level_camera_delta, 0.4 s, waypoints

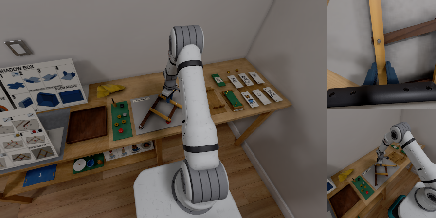R 40 762 652, 0 100 0, -58 0 -82, 19. Base. Head -14 53. Camera 803, 0 80 60, 100 0 0

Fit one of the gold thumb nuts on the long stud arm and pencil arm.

R500500499500500500516
